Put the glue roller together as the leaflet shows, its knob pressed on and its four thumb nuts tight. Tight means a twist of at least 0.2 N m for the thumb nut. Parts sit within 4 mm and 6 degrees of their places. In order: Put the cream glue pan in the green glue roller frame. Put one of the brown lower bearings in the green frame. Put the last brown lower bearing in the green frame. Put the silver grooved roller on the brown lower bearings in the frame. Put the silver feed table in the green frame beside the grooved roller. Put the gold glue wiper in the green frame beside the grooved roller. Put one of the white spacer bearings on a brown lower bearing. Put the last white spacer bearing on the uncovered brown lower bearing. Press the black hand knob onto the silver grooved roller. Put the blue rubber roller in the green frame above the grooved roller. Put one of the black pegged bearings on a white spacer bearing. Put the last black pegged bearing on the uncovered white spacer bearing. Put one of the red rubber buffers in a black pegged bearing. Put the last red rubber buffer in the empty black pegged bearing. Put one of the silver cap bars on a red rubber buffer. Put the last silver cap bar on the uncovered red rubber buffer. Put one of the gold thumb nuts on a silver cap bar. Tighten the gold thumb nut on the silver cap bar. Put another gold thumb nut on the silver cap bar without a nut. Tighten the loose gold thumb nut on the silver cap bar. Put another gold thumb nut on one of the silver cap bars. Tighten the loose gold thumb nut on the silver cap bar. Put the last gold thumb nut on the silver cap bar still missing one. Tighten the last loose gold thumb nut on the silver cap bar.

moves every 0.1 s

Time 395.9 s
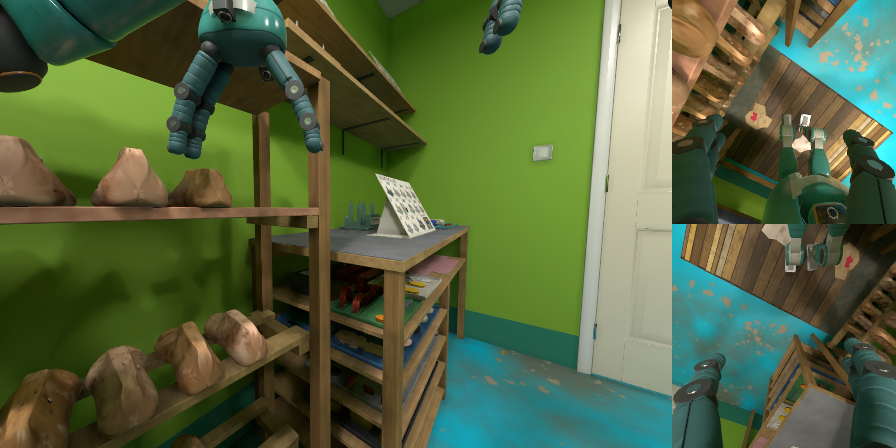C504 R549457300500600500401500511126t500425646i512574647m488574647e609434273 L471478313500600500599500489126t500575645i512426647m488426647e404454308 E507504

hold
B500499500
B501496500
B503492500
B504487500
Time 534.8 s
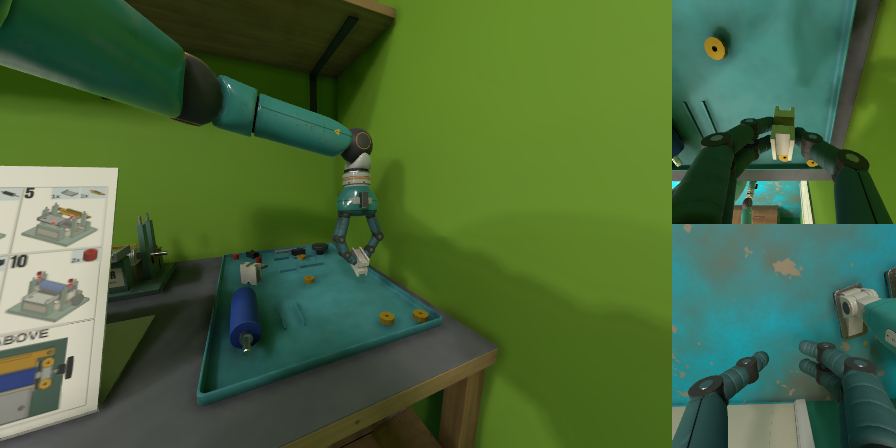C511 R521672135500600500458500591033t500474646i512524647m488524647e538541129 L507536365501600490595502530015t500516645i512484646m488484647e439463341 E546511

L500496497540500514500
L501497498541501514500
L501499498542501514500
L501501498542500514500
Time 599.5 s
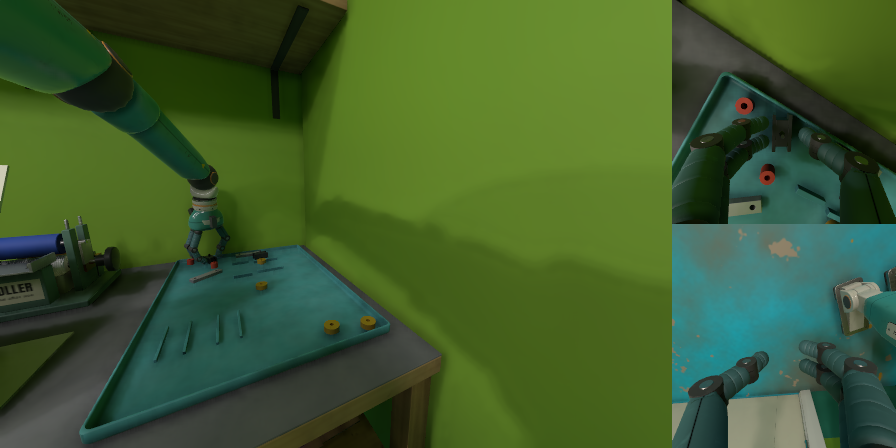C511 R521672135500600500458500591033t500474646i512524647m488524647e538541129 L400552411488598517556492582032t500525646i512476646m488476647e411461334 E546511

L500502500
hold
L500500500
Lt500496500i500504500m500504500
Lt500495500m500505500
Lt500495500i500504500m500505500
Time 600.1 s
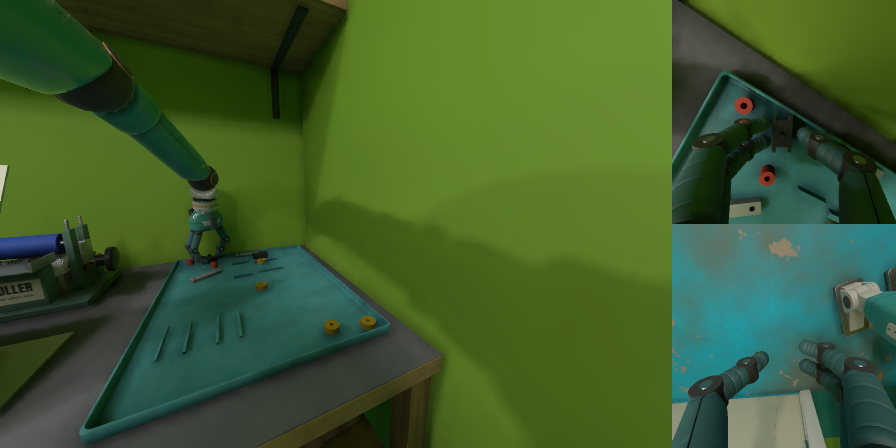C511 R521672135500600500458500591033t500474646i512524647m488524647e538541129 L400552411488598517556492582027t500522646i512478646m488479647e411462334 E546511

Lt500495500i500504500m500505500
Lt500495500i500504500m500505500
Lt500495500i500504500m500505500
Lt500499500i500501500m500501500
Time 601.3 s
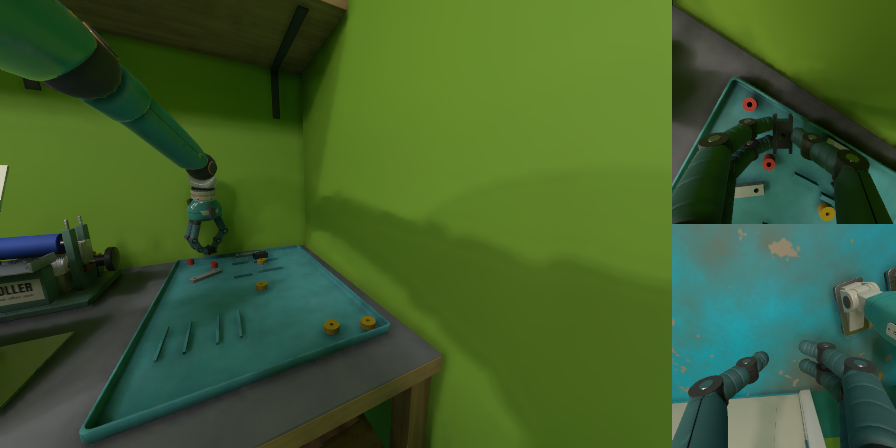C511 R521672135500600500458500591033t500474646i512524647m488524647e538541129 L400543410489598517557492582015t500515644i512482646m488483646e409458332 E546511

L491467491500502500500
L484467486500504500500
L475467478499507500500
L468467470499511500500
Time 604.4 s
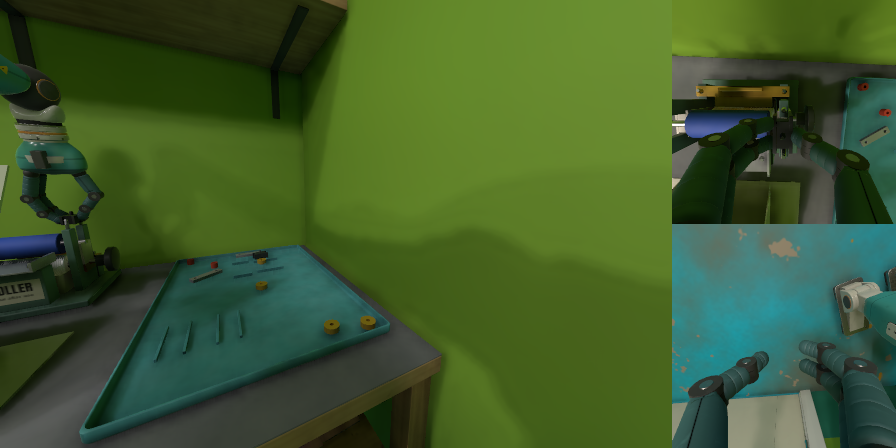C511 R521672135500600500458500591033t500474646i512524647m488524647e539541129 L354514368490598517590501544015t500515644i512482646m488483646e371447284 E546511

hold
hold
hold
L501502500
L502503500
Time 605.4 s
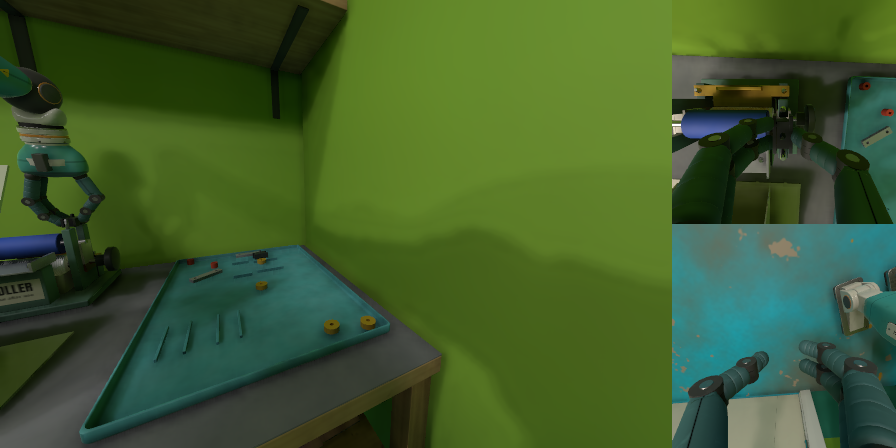C511 R521672135500600500458500591033t500474646i512524647m488524647e539541129 L354516368490598517590501544015t500515644i512482646m488483646e371447284 E546511

L500505500
L499505500
hold
L500501500
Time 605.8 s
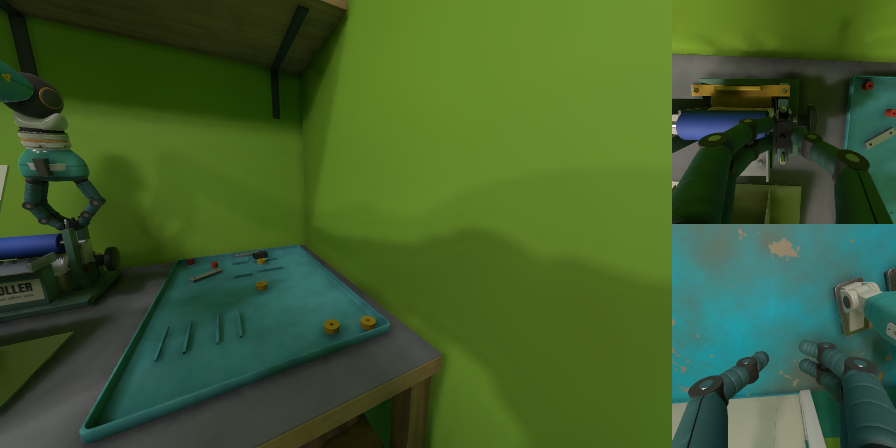C511 R521672135500600500458500591033t500474646i512524647m488524647e539541129 L354518368490598517590502544015t500515644i512482646m488484646e371448285 E546511

hold
hold
L501505500
L501509500500500499500e502497503
L501509500e503495504
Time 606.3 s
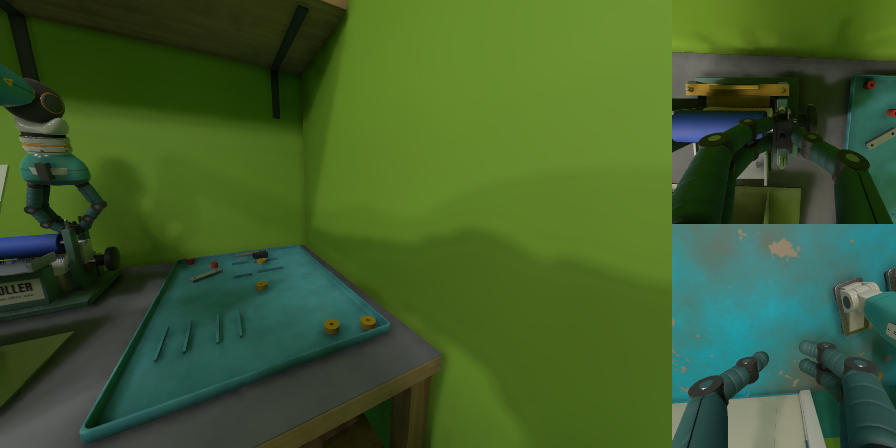C511 R521672134500600500458500591033t500474646i512524647m488524647e539540129 L355520368490598517590501544015t500515644i512482646m488484646e372447285 E546511

L500506500e502496503
L500503500e501498502
hold
hold
L500500500
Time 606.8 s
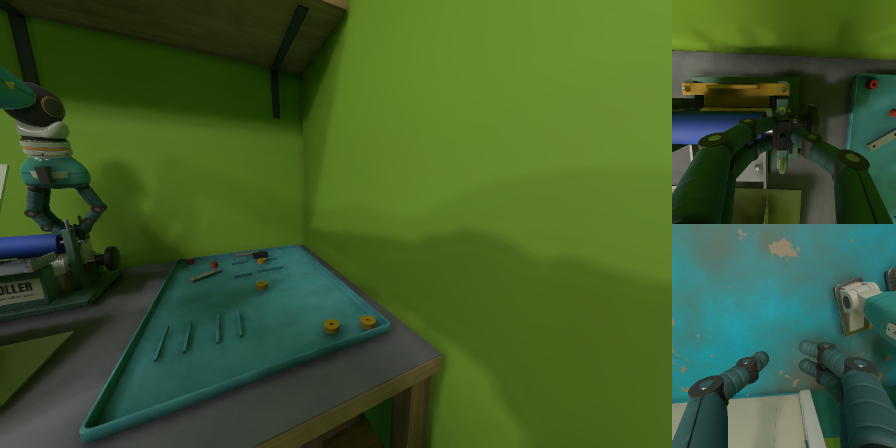C511 R521672135500600500458500591033t500474646i512524647m488524647e539540129 L355521368490598517590501544015t500515644i512482646m488484646e372446286 E546511

Lt500481492i500519493m500520492
Lt500493498i500507498m500507498
Lt500501500i500499500m500499500
Lt500501499i500498500m500498500
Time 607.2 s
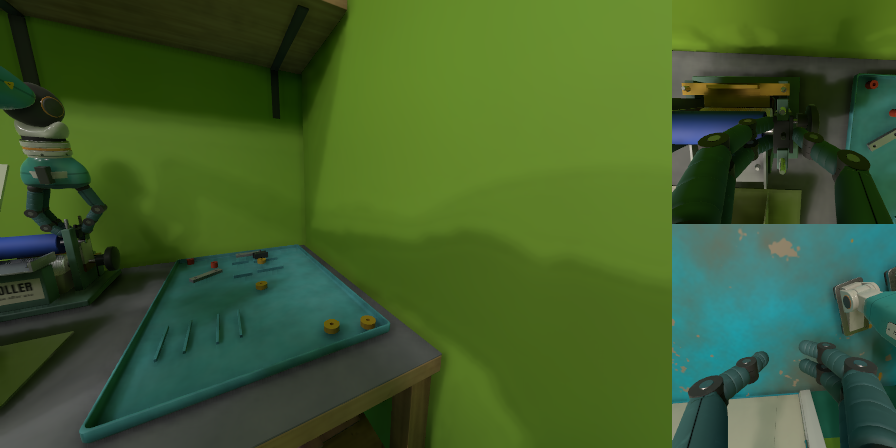C511 R521672135500600500458500591033t500474646i512524647m488524647e539540129 L355521368490598517590501544019t500517645i512481646m488483647e372446286 E546511

Lt500502499i500497500m500497500
Lt500503500i500497500m500496500
Lt500502500
Li500500499m500496500
Li500501500m500496501
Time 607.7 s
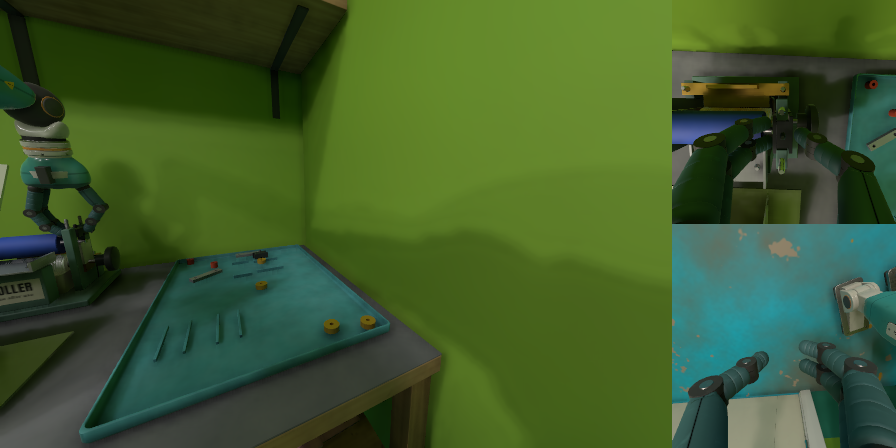C511 R521672135500600500458500591033t500474646i512524647m488524647e539540129 L355521368490598517590501544023t500520645i512479646m488481646e372446286 E546511

Lm500495501
L499499500500499500500
L499491500m500495501
L499481500500498499500m500495501
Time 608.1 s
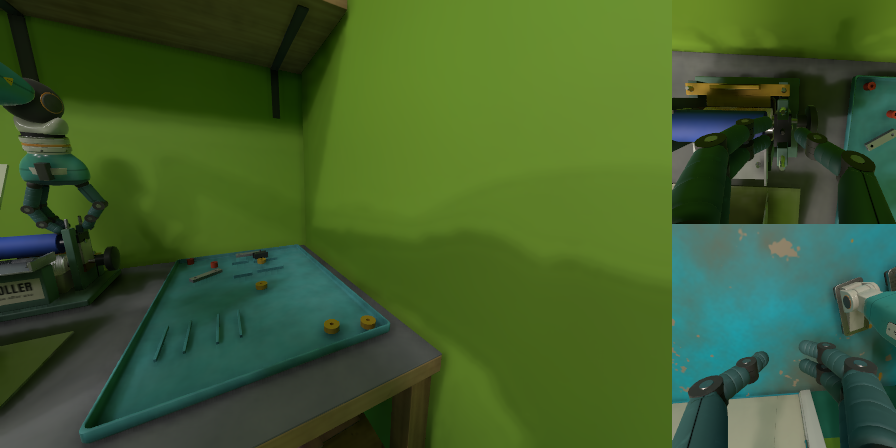C511 R521672134500600500458500591033t500474646i512524647m488524647e539540129 L354518368490598517589501545025t500520644i512479646m488477647e373445286 E546511

L504474502500498499500t500501500i500499500m500498500
L512472507501496499500t500502501m500501500
L526477516502485497500t500503501
L538482524502475495500i500499500e509494520
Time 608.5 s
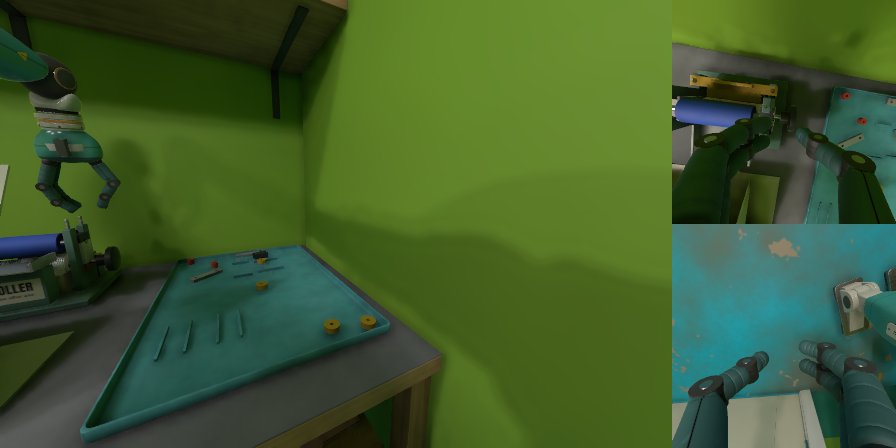C511 R521672135500600500458500591033t500474646i512524647m488524647e539541129 L362508373491598518580496559027t500522645i512478646m488477647e374442287 E546511

L545486530502473494500e512497526
L549488533503474494500t500501500e515498529
L551496532503474494500e518500531
L552503531503472494500e519503532
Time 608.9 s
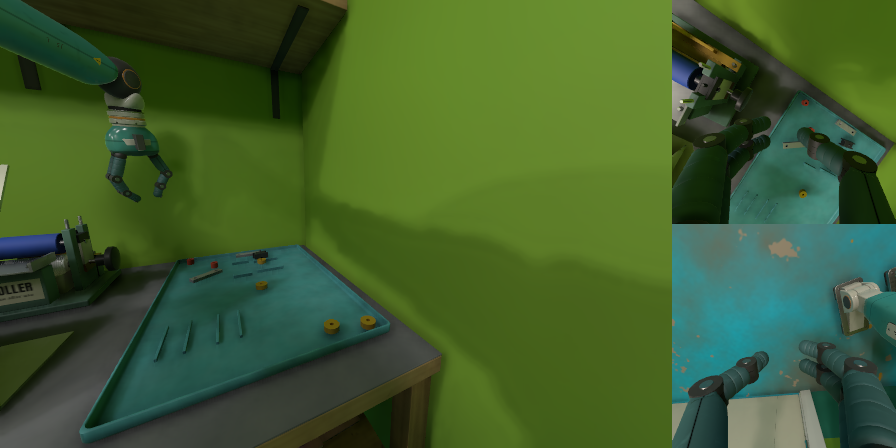C511 R521672134500600500458500591033t500474646i512524647m488524647e539540129 L384504387492598519550488586029t500523645i512478646m488478647e381441300 E546511

L551513530503468493500
L550520530504464492500
L548526530503465492500
L546528531503469493500
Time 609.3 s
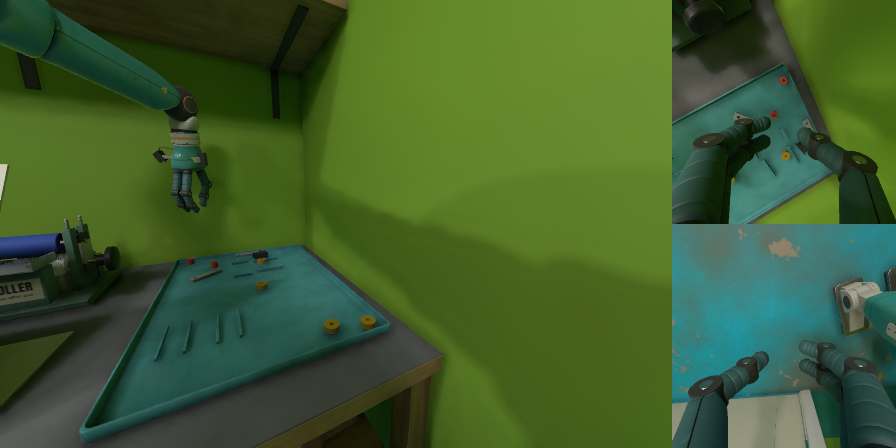C511 R521672135500600500458500591033t500474646i512524647m488524647e539540129 L405513400494598519501481598029t500523645i512478646m488478647e391444315 E546511

L546529532503470493500
L548530532503470493500
L548529531503471493500
L546527530503472493500e543521530
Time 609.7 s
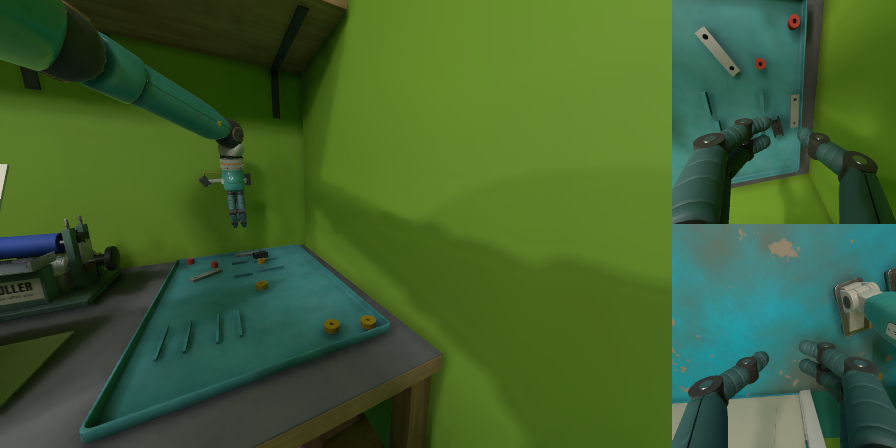C511 R521672134500600500458500591033t500474646i512524647m488524647e539540129 L423525412495598520461479590029t500523645i512478646m488478647e406453330 E546511

L536525524502477494500
L526524518502483496500
L513525509501490498500
L507521504
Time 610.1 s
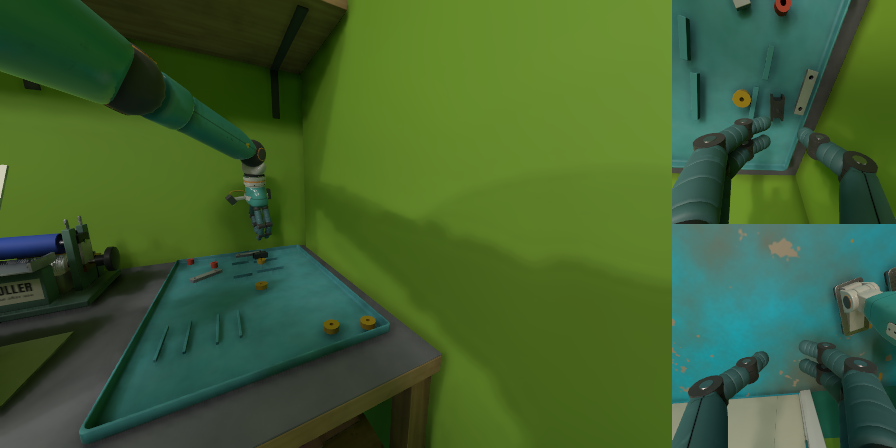C511 R521672134500600500458500591033t500474646i512524647m488524647e539541129 L435537420496598521437481576029t500523645i512478646m488478647e420461338 E546511

L502512501
hold
hold
hold
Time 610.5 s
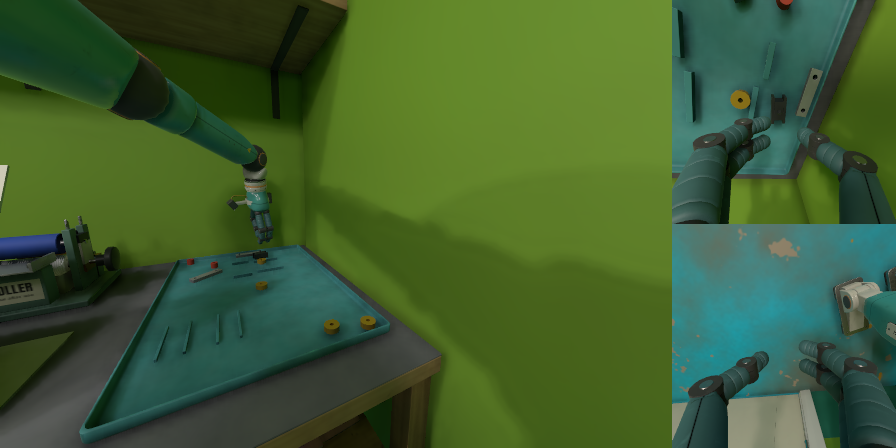C511 R521672135500600500458500591033t500474646i512524647m488524647e539541129 L436539421496598521438481576029t500523645i512478646m488478647e421463338 E546511

L500510502
L499520503500501500500
L499524502
L499522501
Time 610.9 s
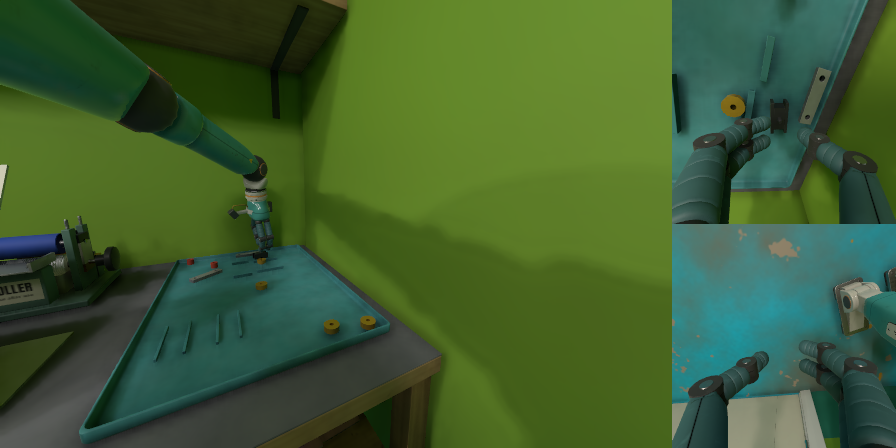C511 R521672134500600500458500591033t500474646i512524647m488524647e539541129 L435547421496598521438481576029t500523645i512478646m488478647e423467339 E546511

L499519499
L499513499
L500506500
hold
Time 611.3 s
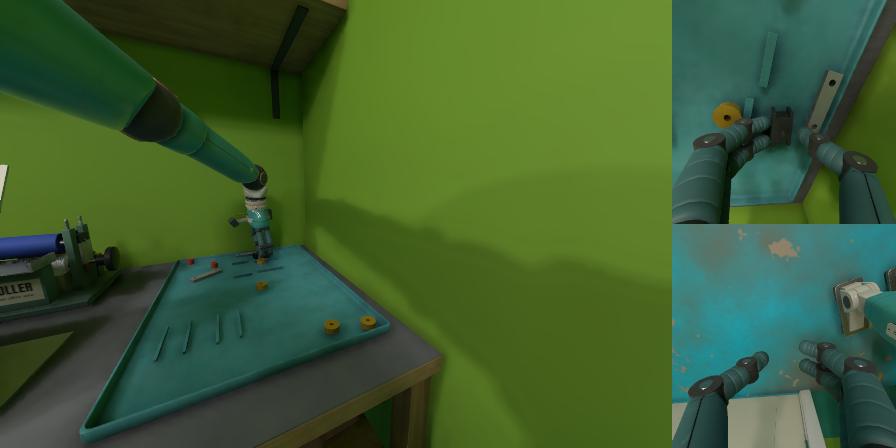C511 R521672135500600500458500591033t500474646i512524647m488524647e539541129 L435552421496598521438481576029t500523645i512478646m488478647e424471339 E546511

hold
Lt500496500i500504500m500505500
Lt500495500
Li500505500m500505500
Lt500495500i500505500m500506500
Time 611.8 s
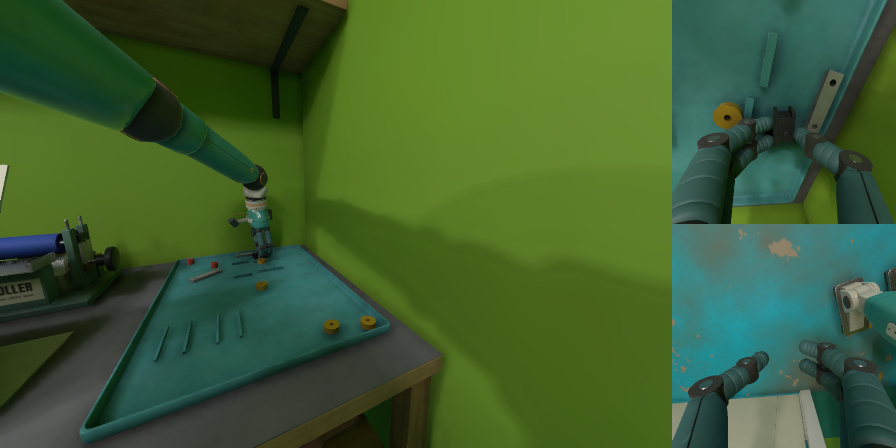C511 R521672135500600500458500591033t500474646i512524647m488524647e539541129 L435552421496598521438481576021t500519646i512482647m488482647e424471339 E546511

Lt500500501i500505500m500506500
Lt500494498i500504499m500505498
Lt500482492i500512495m500512494
Lt500471485i500519491m500519490
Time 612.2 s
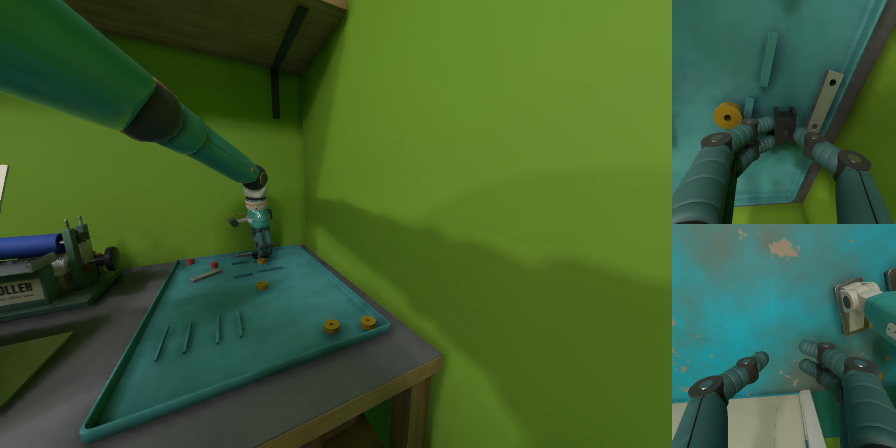C511 R521672134500600500458500591033t500474646i512524647m488524647e539541129 L435552421496598521438481576017t500517645i512484646m488484646e424471339 E546511

L500499500t500471484i500521490m500522490
L500490500t500472485i500522490m500523490
L500480500499499500500i500523490
L498472499
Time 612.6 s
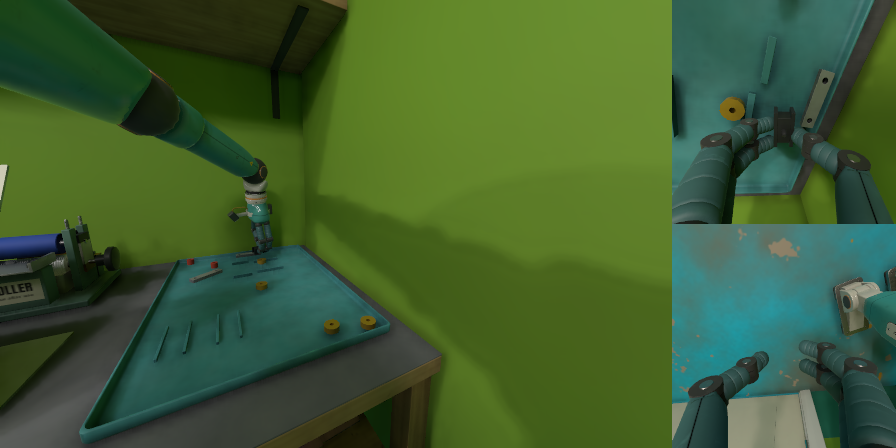C511 R521672135500600500458500591033t500474646i512524647m488524647e539541129 L435546421496598520438482576015t500516644i512483646m488484646e424468339 E546511

L495469497500498500500
L486468491500494500500
L475470486499489500500
L463473480498486499500
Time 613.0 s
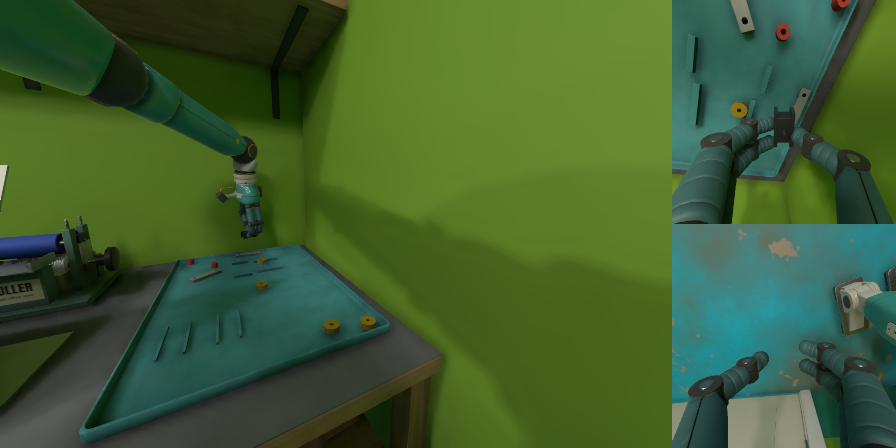C511 R521672134500600500458500591033t500474646i512524647m488524647e538541129 L427533417494598519429482568015t500516644i512483646m488484646e415459336 E546511

L455475475498484499500
L452475471498483499500
L454475470498483499500
L453475471498483499500
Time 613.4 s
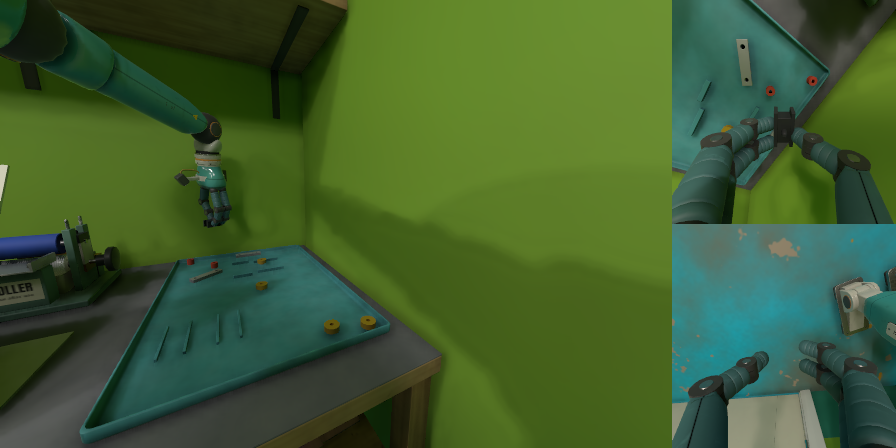C511 R521672135500600500458500591033t500474646i512524647m488524647e539541129 L407522404491598515414484549015t500516644i512483646m488484646e400450325 E546511

L452475472499483500500
L451475472499482500500
L450475471498481500500e478490473
L449478471499480500500e479493474
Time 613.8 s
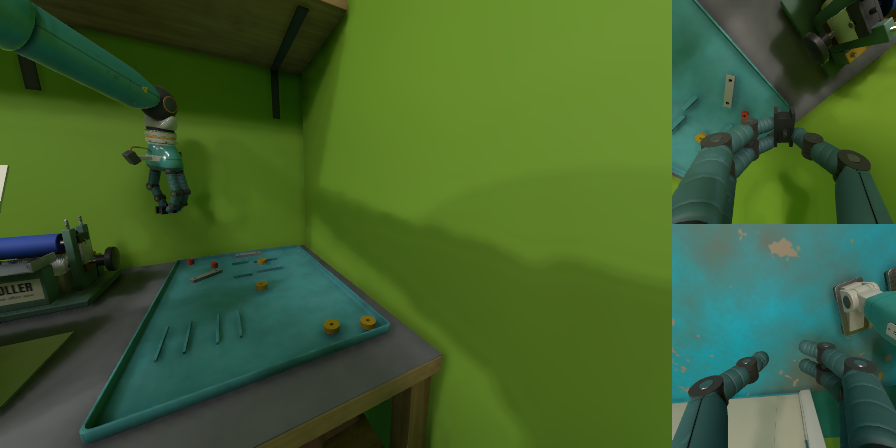C511 R521672135500600500458500591033t500474646i512524647m488524647e538541129 L385511391487599511404485523015t500516644i512483646m488484646e389443312 E546511

L449481470499480500500
L449485469499482501500
L451489469499483501500
L452493469500484501500e488495477
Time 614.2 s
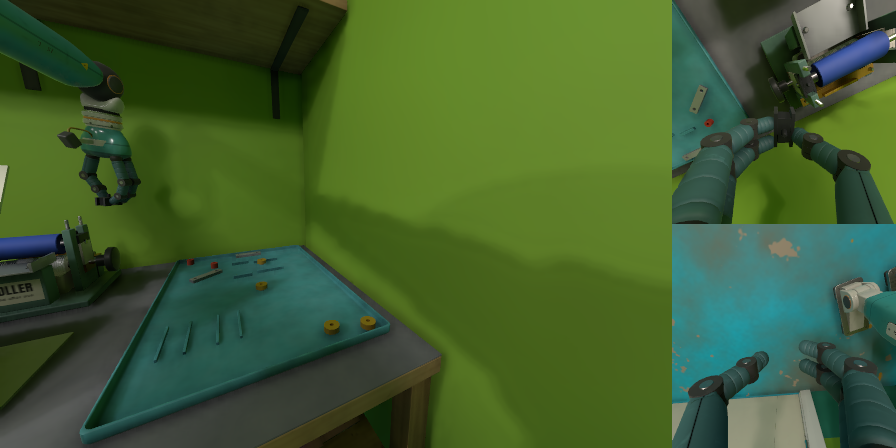C511 R521672135500600500458500591033t500474646i512524647m488524647e538541129 L363505377484599506401484496015t500516644i512483646m488484646e382439301 E546511

L451495468500485502500e488497478
L450497467500485502500e490497480
L449499467500485502500e492498482
L447500468500484502500e494501487
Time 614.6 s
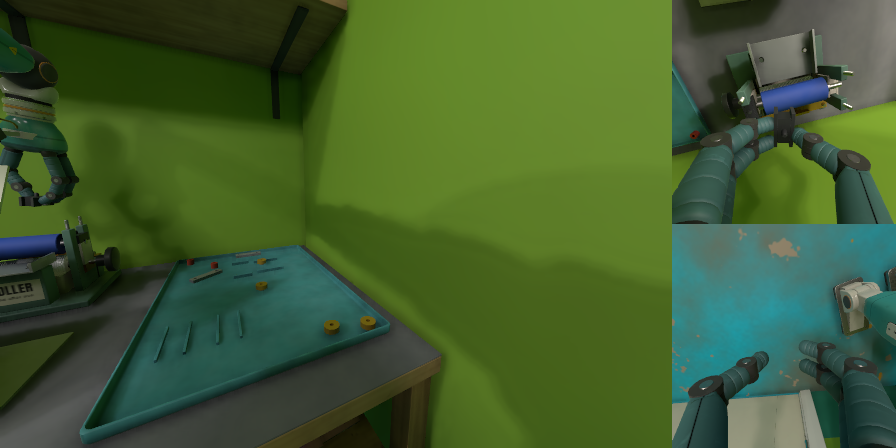C511 R521672135500600500458500591033t500474646i512524647m488524647e538541130 L341504363481598502405482474015t500516644i512483646m488484646e377438292 E546511

L447500470501483502500e495504492
L453500473501484502500t500474487i500524489m500524489e496506496
L461501478500486502500e497507499
L473507485500491501500e497507501
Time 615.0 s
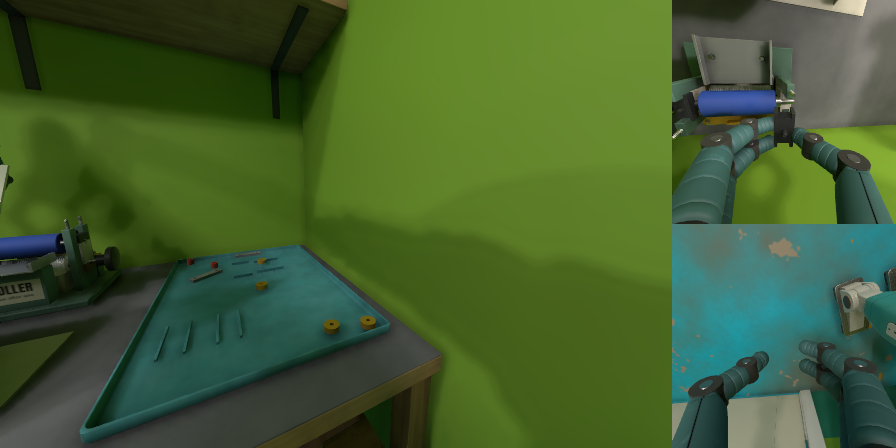C511 R522672135500600500458500591033t500474646i512524647m488524647e539541129 L322505351478598499414480453015t500516644i512484646m488484646e376441290 E546511

L485512492e498506501
L494509497500500501500e499504500
hold
hold
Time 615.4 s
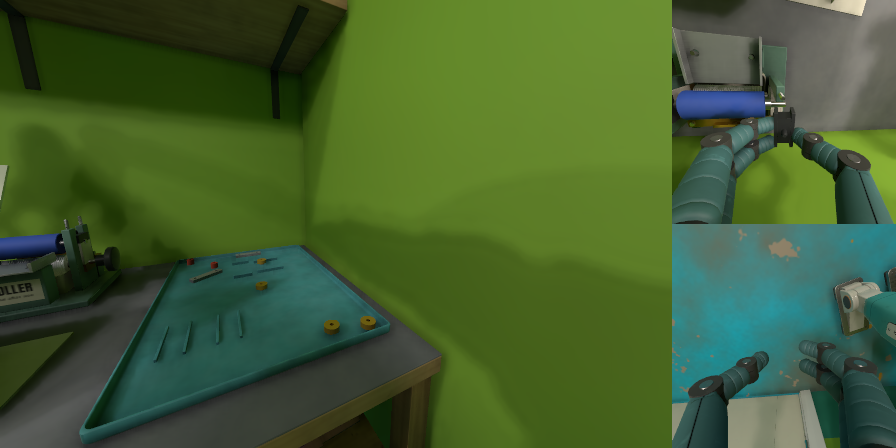C511 R521672134500600500458500591033t500474646i512524647m488524647e538541129 L319508350478598499415480452015t500516644i512484646m488484646e375443290 E546511

hold
L498504501502500496500
L497507500505501493500
L497510500505501492500
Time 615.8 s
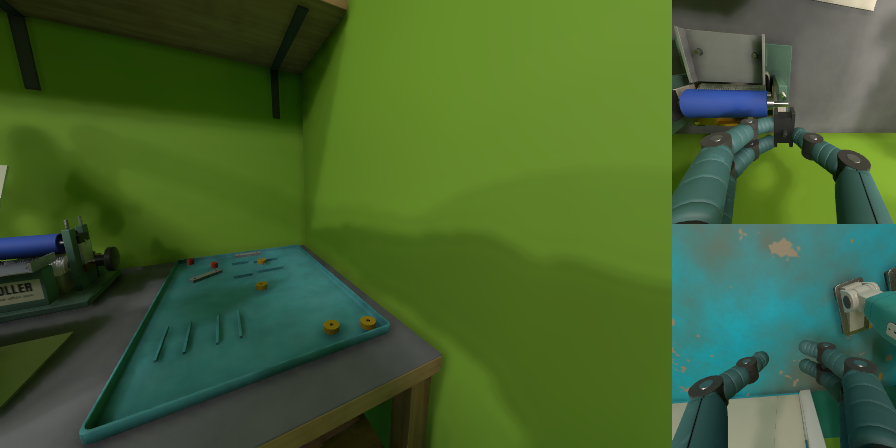C511 R521672134500600500458500591033t500474646i512524647m488524647e538541129 L319510350484599503413488452015t500516644i512484646m488484646e374445290 E546511

L498512499504501494500
L499513500503501496500
L500511500
L500506500500500500500
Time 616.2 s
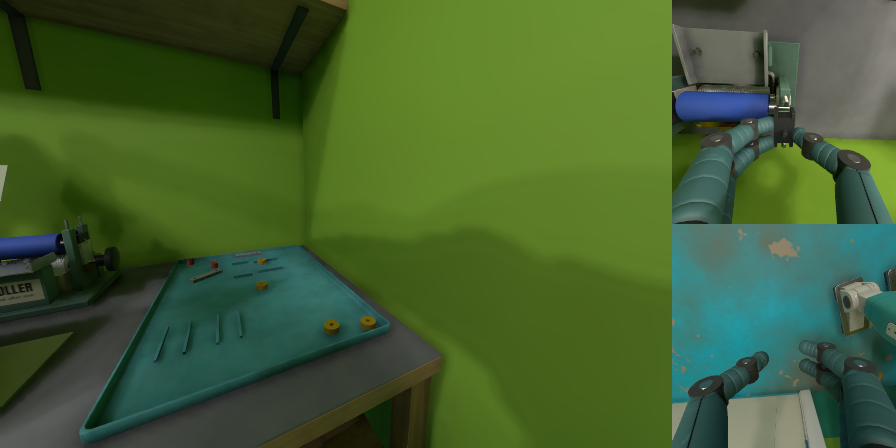C511 R521672134500600500458500591033t500474646i512524647m488524647e538541129 L318515350490599507412494453015t500516644i512484646m488484646e373449289 E546511

L500502500
hold
hold
L500501500
L500501499
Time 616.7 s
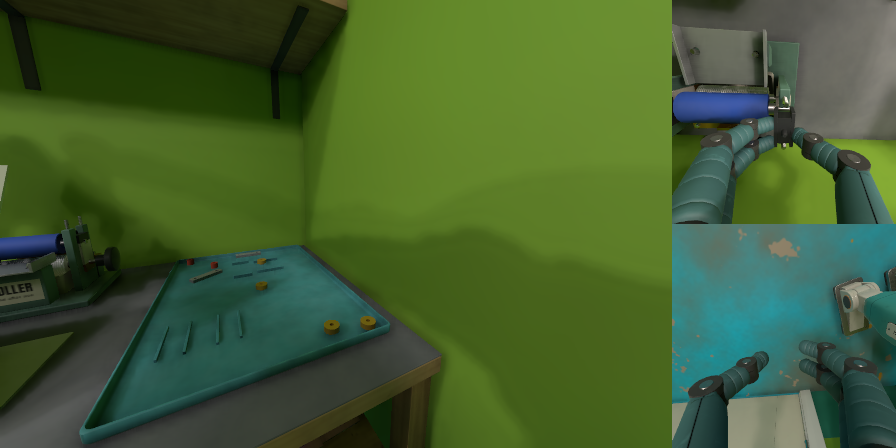C511 R521672135500600500458500591033t500474646i512524647m488524647e538541129 L318515350489599506412494453015t500516644i512484646m488484646e373449290 E546511

hold
hold
hold
L499502500
L499505500
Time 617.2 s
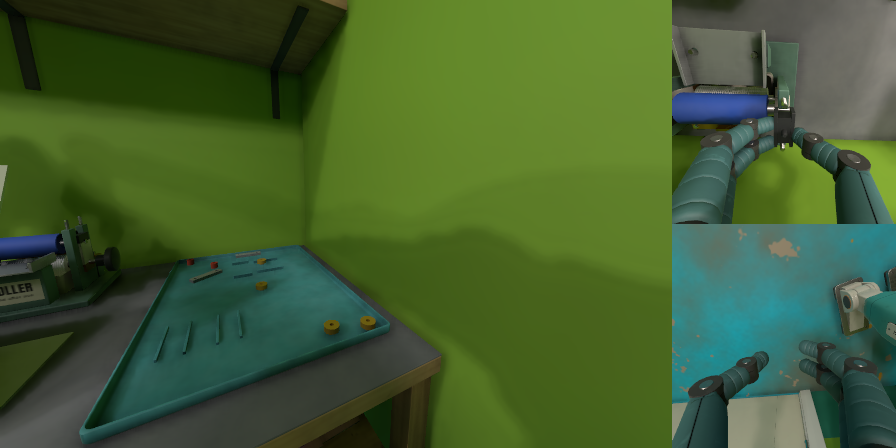C511 R521672135500600500458500591033t500474646i512524647m488524647e538541129 L318516350489599506412494452015t500516644i512484646m488484646e373449289 E546511

L500506501500501500500
L500506500
L500504500
hold
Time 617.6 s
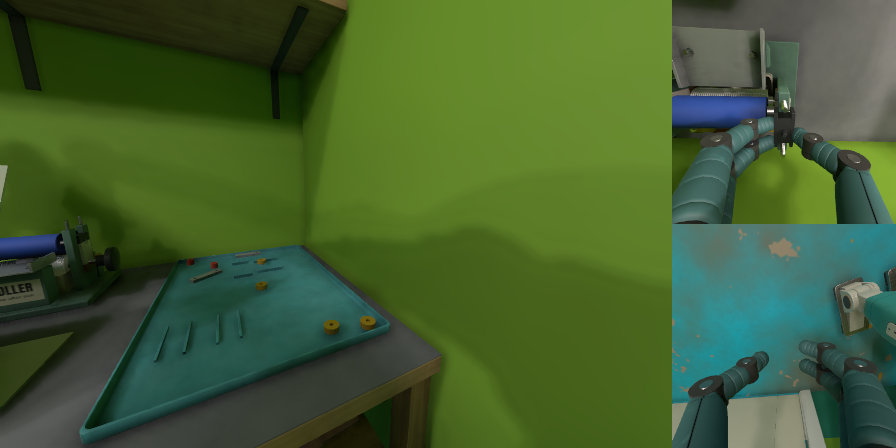C511 R521672135500600500458500591033t500474646i512524647m488524647e538541129 L318518350489599506412493453015t500516644i512484646m488484646e372450289 E546511

hold
hold
L500504500
L500508500499499499500
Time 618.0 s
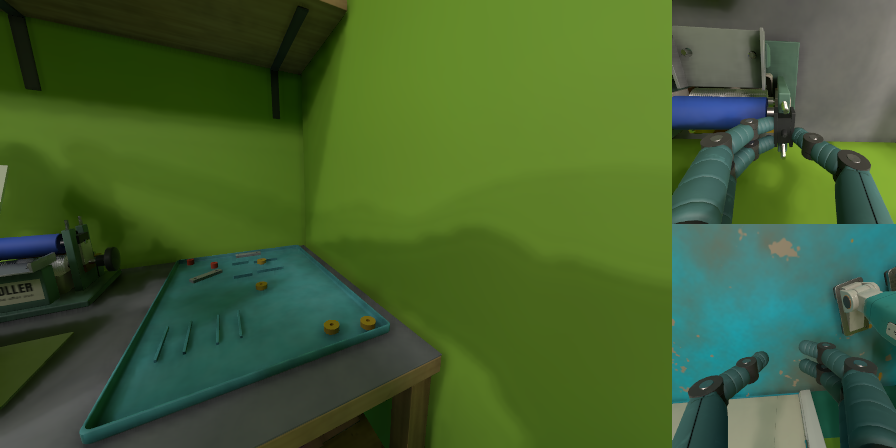C511 R521672135500600500458500591033t500474646i512524647m488524647e538541129 L318519350489599506412494453015t500516644i512484646m488484646e372451289 E546511

L500509499
L500507499
Li500524488
hold
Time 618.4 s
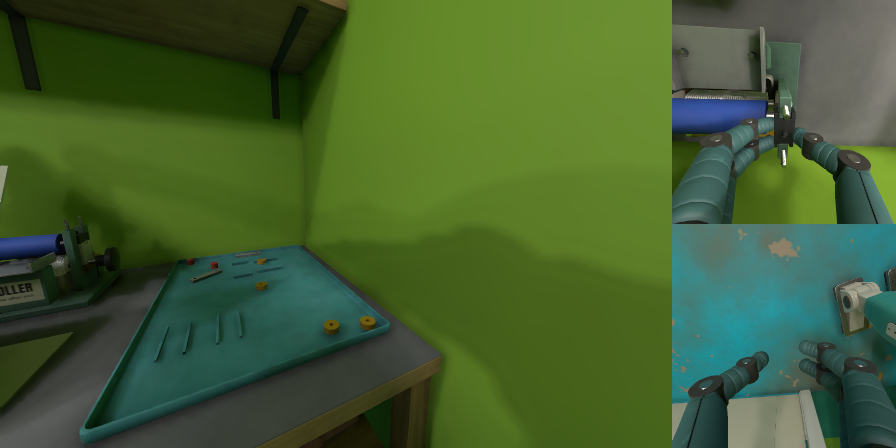C511 R521672135500600500458500591033t500474646i512524647m488524647e538541130 L318521350490599506412494452015t500516644i512484646m488484646e372452290 E546511

hold
L499502499t500480491i500518492m500518492
Lt500493498i500506498m500506498
Lt500501500i500499500m500499500
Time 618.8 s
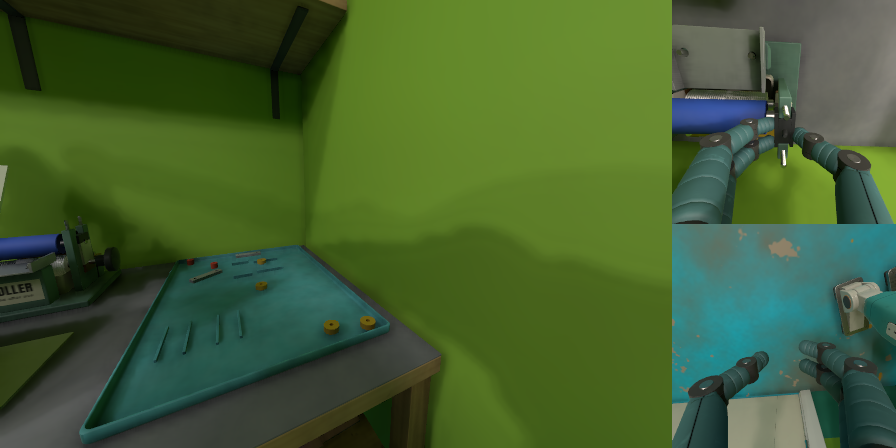C511 R521672135500600500458500591033t500474646i512524647m488524647e538541130 L318521350490599506412494453017t500517645i512484646m488484647e372452290 E546511

Lt500502500i500498500m500498500
Lt500503499i500497500m500497500
Lt500503500i500495501m500496500
Lt500505500i500493501m500495500
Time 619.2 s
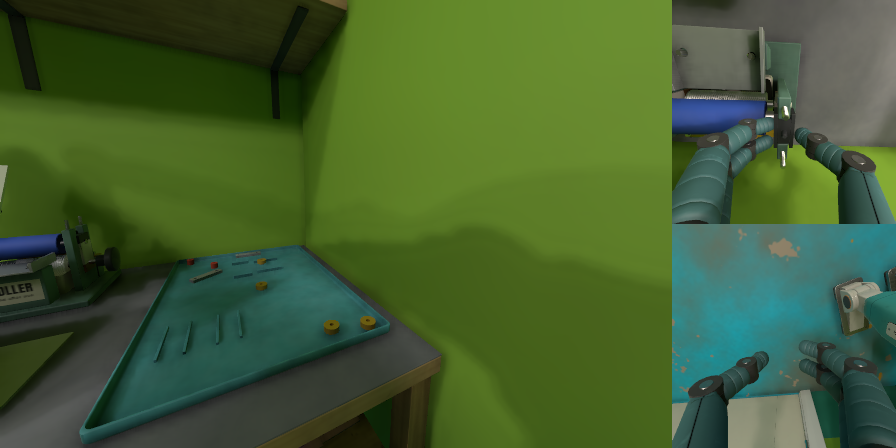C511 R521672135500600500458500591033t500474646i512524647m488524647e538541129 L318521349490599506412494452023t500521645i512482645m488480647e372452290 E546511

Lt500504501i500492502
Li500492502
Li500491502
Li500491502
Li500490502
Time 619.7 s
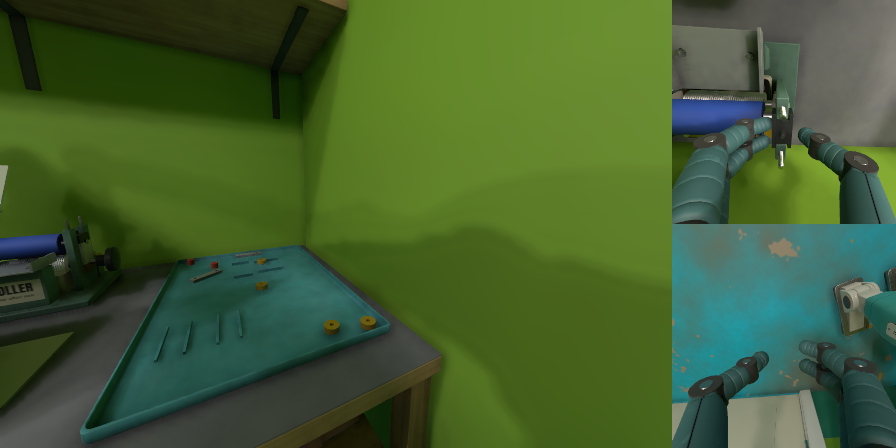C511 R521672135500600500458500591033t500474646i512524647m488524647e538541130 L318521349490599506412494452029t500524645i512480645m488477647e372452290 E546511

L501500501i500490502
L502493501500501500500i500489503
L503484502500503500500
L507478503499503500500
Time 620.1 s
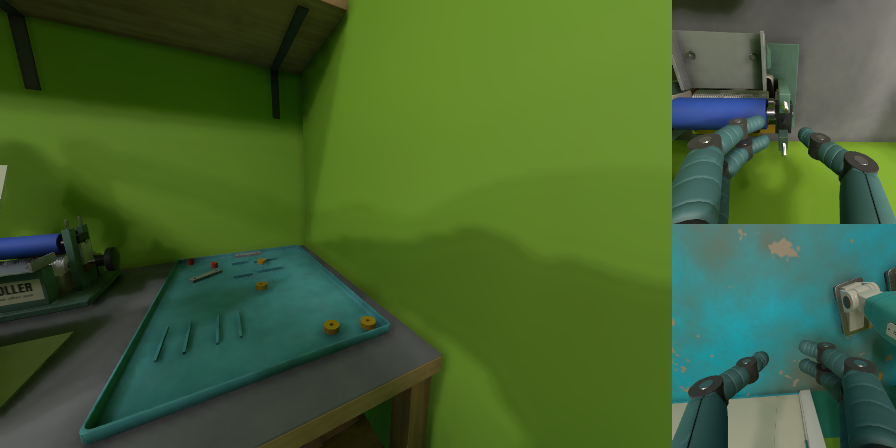C511 R521672135500600500458500591033t500474646i512524647m488524647e538541129 L319516350490599506411494455034t500524645i512470648m488477647e373450290 E546511

L513475506499505500500i500503499
L523480513498516501500i500506499
L532487517497529501500i500506499e502491499
L542490522496536500500i500504499e503493501
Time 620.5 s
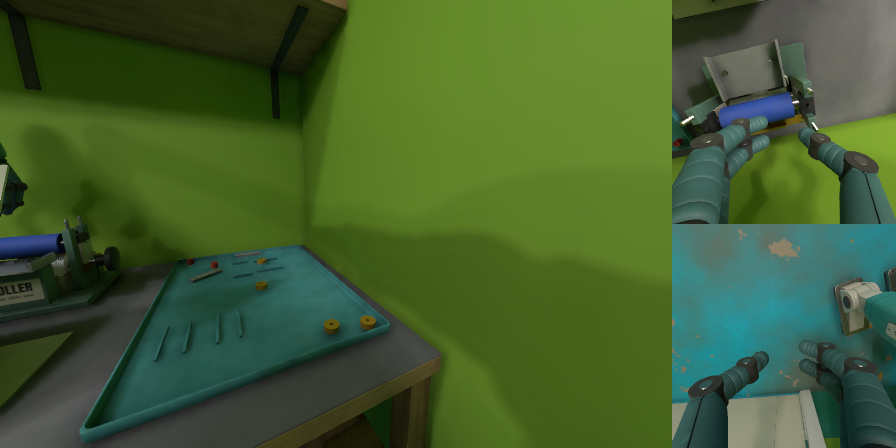C511 R521672134500600500458500591033t500474646i512524647m488524647e539540129 L330508356491599505402492484032t500524645i512475647m488477647e374444289 E546511

L549490525496538500500e504493505
L553489528496538500500e506493509
L555490529496539500500e508496514
L555495529496540499500e509500518
